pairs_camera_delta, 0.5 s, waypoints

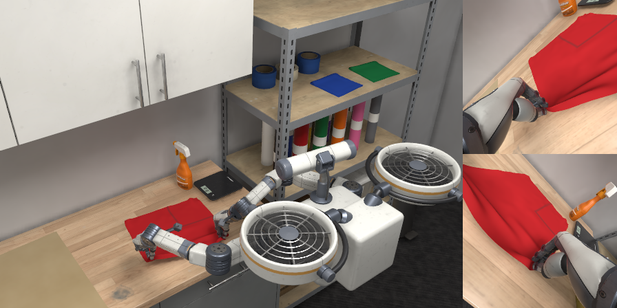R -38 328 2035, 0 83 55, -72 -38 58, 0, tips 15 37 125, 24 48 125, 6 49 126, -10 42 56, -22 41 51. L -304 381 1891, 1 83 56, 48 48 -73, 0, tips 14 -39 126, 24 -48 125, 6 -48 126, -10 -43 56, -22 -42 51. Camera 2326, 0 -83 -55

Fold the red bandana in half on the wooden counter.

R: position x=+15 y=-51 z=-35 rotation rx=+0.1 ry=+0.0 rz=+0.1 thumb thumb_x=+4 thumb_y=+33 thumb_z=-15 index index_x=-5 index_y=-16 index_z=-7 middle middle_x=-2 middle_y=-15 middle_z=-9 ring ring_x=+0 ring_y=+2 ring_z=-1 little little_x=+0 little_y=+1 little_z=+0 | L: position x=+19 y=-22 z=-23 rotation rx=+0.0 ry=+0.1 rz=+0.0 thumb thumb_x=+5 thumb_y=-35 thumb_z=-16 index index_x=-5 index_y=+14 index_z=-6 middle middle_x=-2 middle_y=+16 middle_z=-9 ring ring_x=+0 ring_y=+0 ring_z=+0 little little_x=+0 little_y=+0 little_z=+0
